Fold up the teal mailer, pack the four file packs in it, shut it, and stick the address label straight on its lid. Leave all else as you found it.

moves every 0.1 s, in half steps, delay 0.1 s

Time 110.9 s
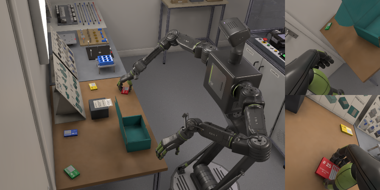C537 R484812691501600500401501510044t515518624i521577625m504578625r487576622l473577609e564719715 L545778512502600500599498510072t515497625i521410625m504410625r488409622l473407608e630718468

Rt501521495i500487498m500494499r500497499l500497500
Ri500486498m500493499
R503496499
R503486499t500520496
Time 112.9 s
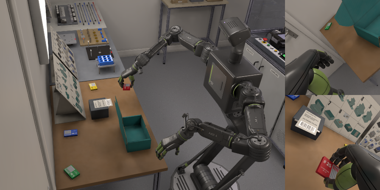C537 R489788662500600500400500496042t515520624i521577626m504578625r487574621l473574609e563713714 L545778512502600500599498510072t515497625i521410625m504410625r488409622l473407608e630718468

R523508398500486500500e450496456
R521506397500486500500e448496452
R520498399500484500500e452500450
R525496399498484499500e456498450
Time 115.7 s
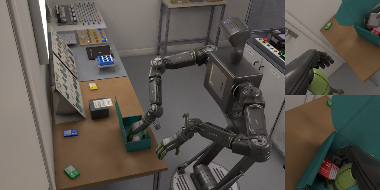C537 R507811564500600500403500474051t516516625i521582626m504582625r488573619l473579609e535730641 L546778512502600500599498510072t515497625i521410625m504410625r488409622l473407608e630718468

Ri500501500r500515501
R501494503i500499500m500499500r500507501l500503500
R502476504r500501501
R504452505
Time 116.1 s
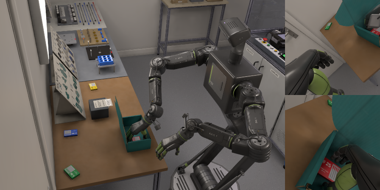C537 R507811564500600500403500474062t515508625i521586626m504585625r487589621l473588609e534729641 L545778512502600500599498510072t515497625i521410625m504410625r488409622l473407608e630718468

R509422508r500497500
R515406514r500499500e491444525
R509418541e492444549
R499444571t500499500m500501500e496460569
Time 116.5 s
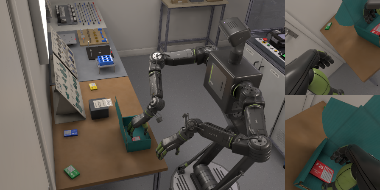C537 R509794566500600500403500474062t515508624i521586626m504585625r488586622l473588609e533718648 L546778512502600500599498510072t515497625i521410625m504410625r488409622l473407608e630718468

R486474591e501476587 L502498504
R477490595i500501500r500501500l500501500e507482585
R479500603
R479494603t500499500m500501500
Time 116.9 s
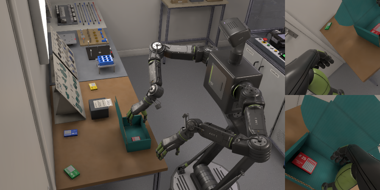C537 R505789586500600500403500474063t515507624i521586626m504586625r488587622l472589609e534714668 L546778512502600500599498510072t515497625i521410625m504410625r488409622l473407608e630718468

R478498605
R479498603i500501500m500501500r500501500l500501500e531492584
R482496598e535486575
R485494597t500499500m500501500e539488573
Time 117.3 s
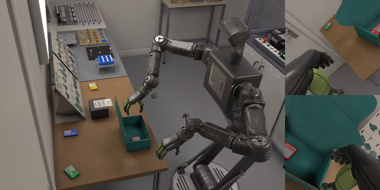C537 R500789608500600500403500474065t515507624i521587626m504587625r487588622l473589609e541712688 L546778512502600500599498510072t515497625i521410625m504410625r488409622l473407608e630717468

R496492598500504500500
R501486601500506500500t500499500i500501500m500501500r500501500
R504490605500506500500
R504494608500506500500t500499500m500501500r500501500l500502499
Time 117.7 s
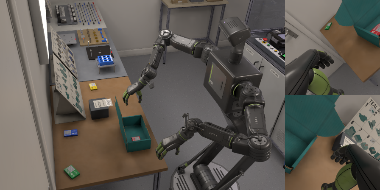C537 R499787630500600500403500477066t515506625i521588626m504588625r487588622l473589609e553712705 L546778512502600500599498510072t515497625i521410625m504410625r488409622l473407608e630718468

R507496607501506498500
R505496606501506498500t500499500i500501500m500501500r500501500
R508494603500506500500t500499500
R507492600500506500500t500499500i500501500m500501500r500501500l499504499
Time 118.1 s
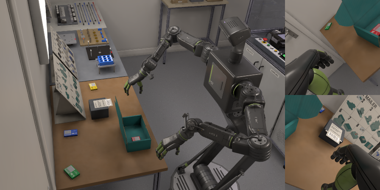C537 R500786654501600500402501481068t515505625i521588626m504589625r487589622l474588610e570713719 L546778512502600500599498510072t515497625i521410625m504410625r488409622l473407608e630718468

R506492597500506500500
R505492599500506500500t500499500i500501500m500501500r500501500l499504499
R507492600502506501500
R509492601502506501500t500499500i500501500m500501500r500501500
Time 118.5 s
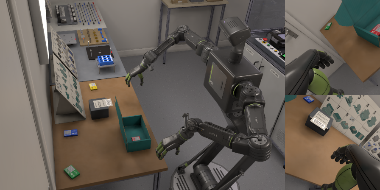C537 R501785676501600500401500486070t515505625i521589626m504589625r487590622l473591608e585715726 L546778512502600500599498510072t515497625i521410625m504410625r488409622l473407608e630718468

R510490602500506500500t500499500l500501500e561514516
R510490592500506500500e552516512
R507492555e529510507
R504496517
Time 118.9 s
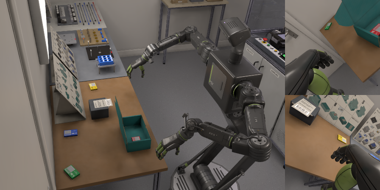C537 R503784697500600500400500490071t515504625i521590626m504590625r487591622l473591608e595717729 L546778512502600500599498510072t515497625i521410625m504410625r488409622l473407608e630718468

hold
hold
hold
B506497507
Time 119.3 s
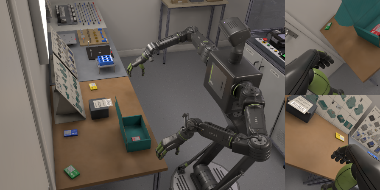C537 R503784697500600500401500490071t515504625i521590626m504590625r487591622l473591608e595717729 L545778512502600500599498510072t515497625i521410625m504410625r488409622l473407608e630718468

B518491520
B531485534
B542481545
B549479551
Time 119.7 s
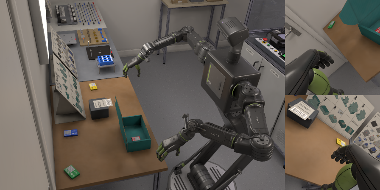C537 R487783689499600500402499483071t515504625i521590626m504590625r487591622l473591608e570717726 L544778507501600500598499518072t515497625i521410625m504410625r488409622l473407608e629718470

B552478554
B550478554
R508492498 B545480550
B537483541
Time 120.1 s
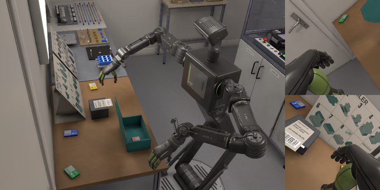C537 R448784665501600500406501467071t515504625i521590626m504590625r487591622l473591608e527717717 L534778495502600501594498533072t515497625i521410625m504410625r488409622l473407608e627718473

B526488528
B513494514
hold
hold
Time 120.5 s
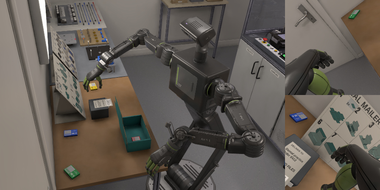C537 R434784653501600500408501460071t515504625i521590626m504590625r487591622l473591608e514718712 L531778490502600501592498540072t515497625i521410625m504410625r488409622l473407608e627718473

hold
hold
hold
hold
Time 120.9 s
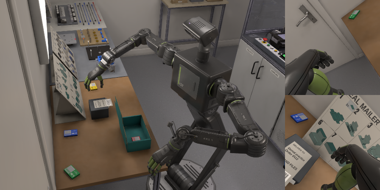C537 R436783653500600500408500460071t515504625i521590626m504590625r487591622l473591608e514717712 L533778490501600501592499540072t515497625i521410625m504410625r488409622l473407608e626718473

hold
hold
R503496507
R493504536 L503498499
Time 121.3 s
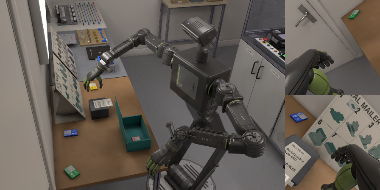C537 R435784653500600500408500460071t515504625i521590626m504590625r487591622l473591608e514717712 L532778490501600501592498540072t515497625i521410625m504410625r488409622l473407608e626718473

R486514570500502500500
R482516586
R482512586500502500500
R483510585
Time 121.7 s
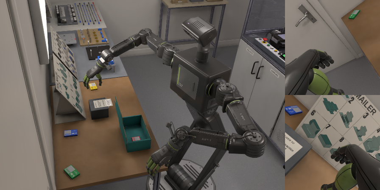C537 R431787669501600500408501461071t515504625i521590626m504590625r487591622l473591608e518718714 L532778490501600501592498540072t515497625i521410625m504410625r488409622l473407608e626718473

R485512583501502503500e509508504
R487514587502504501500e509508504
R484516587e503508499
R481518585500502500500
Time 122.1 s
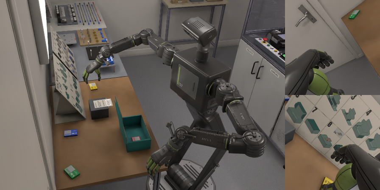C537 R428790688500600500407500463071t515504625i521590626m504590625r487591622l473591608e519719714 L532778490501600501592498540072t515497625i521410625m504410625r488409622l473407608e626718473

R479516577499502502500
R488508547
R497500515
R503498499502500501500
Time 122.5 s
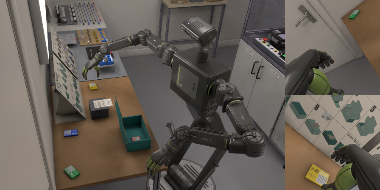C537 R424793701500600499407500464071t515504625i521590626m504590625r487591622l473591608e516720713 L532778490501600501592498540072t515497625i521410625m504410625r488409622l473407608e626718473

hold
hold
R511528498
R518560495500502500500i500502500r500498500l500499500e481490493
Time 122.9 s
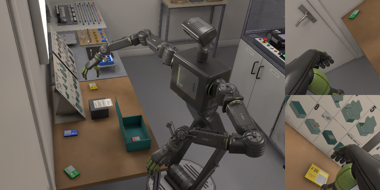C537 R424794701499600500407499464071t515504625i521590626m504590625r487591622l473591608e516720713 L532778490501600501592498540072t515497625i521410625m504410625r488409622l473407608e626718473

R514572493t500505500i499499500m500498500e469486482
R510570492t500504500i500497500m500495500r500496500l499496500
R505550496t500504500r500496500l499499500
R502526501t500502500i500497500m500496500
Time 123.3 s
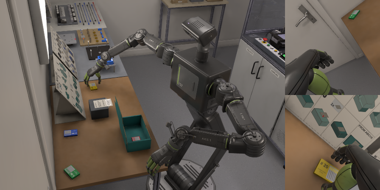C537 R427810700500600500407500465065t515507625i521588626m504587625r487588622l473585610e508718708 L532778490501600501592498540072t515497625i521410625m504410625r488409622l473407608e626718473

R502510501t500502500i500497500r500498500
R503500499t500503500i500499500
Rt501511500i500496500m500497500
Rt501520498i500491499m500494499r500495500l499499498
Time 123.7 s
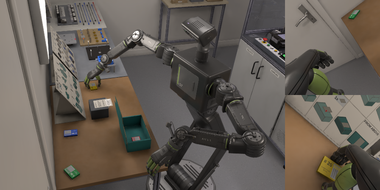C537 R426813700500600500406500465061t515509625i521586626m504585625r487585622l473584611e507718707 L532778490501600501592498540072t515497625i521410625m504410625r488409622l473407608e626718473

Rt501522497i499489499m500493499r500494500l499498498
Rt501520496i499488499m500491499r500491500l499494499
Rt501516496i500488498m500490499r500492500l499494499
R503494499t501516496i500487498m500490499r500497499l500494500
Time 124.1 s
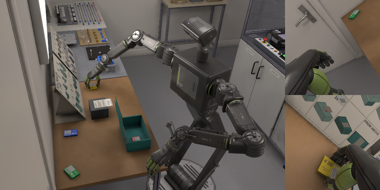C537 R426813700500600500406500465043t516522624i521580625m504580625r487579622l472580609e507718707 L532778490501600501592498540072t515497625i521410625m504410625r488409622l473407608e626718473

R503484499t500518496r500497499
R504468498i500490499
R507444497r500499500
R507422500
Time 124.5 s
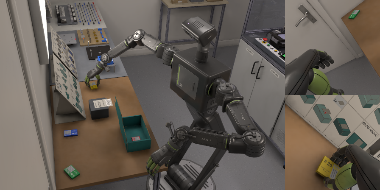C537 R426808699500600500407500465042t516520624i521578625m504577625r487577621l473575609e512718711 L532778490502600501592498540072t515497625i521410625m504410625r488409622l473407608e626718473

R506434502
R504468500e506484506
hold
hold
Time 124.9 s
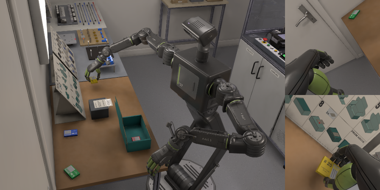C537 R427798700500600500406500465042t516520624i521578625m504578625r487578621l473575609e516716713 L532778490501600501592498540072t515497625i521410625m504410625r488409622l473407608e626717473

hold
hold
R510456492500496500500
R523424479500488500500
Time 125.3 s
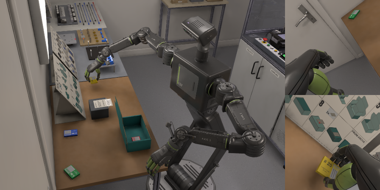C537 R427797699500600500407500464042t516520624i521578625m504578625r487578621l473575609e518716714 L532778490502600501592498540072t515497625i521410625m504410625r488409622l473407608e626718473

R548438459500478500500
R568472435500468500500
R576490423500464500500
R577496421500464500500
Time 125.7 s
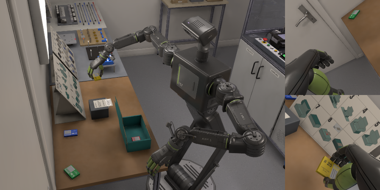C537 R438787689499600500415500447042t516520624i521578625m504578625r487578621l473575609e528714718 L532778490501600501592498540072t515497625i521410625m504410625r488409622l473407608e626718473

R576496423498464499500t499519496
R575496425498464499500
R577494421498462499500
R576494423499462497500
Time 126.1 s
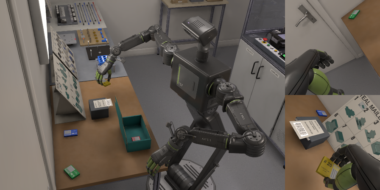C537 R454786672499600500432499426042t515520624i521578625m504578625r487578622l473575609e535713720 L532778490501600501592498540072t515497625i521410625m504410625r488409622l473407608e626718473

R572496425499462497500e508504503
R563498431500464500500
R558498435500464500500
R556498436498464499500
